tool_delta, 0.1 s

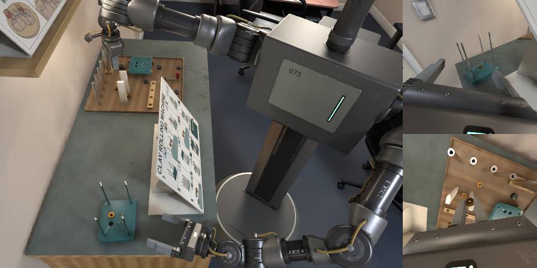R -322 743 980, -6 100 -4, -55 0 84, 18. L -68 800 296, -95 0 30, 26 50 83, 110. Base. Camera 920, 5 77 64, 100 -7 0

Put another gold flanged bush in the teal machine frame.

R504450501501500495482 L501500500 B500500500
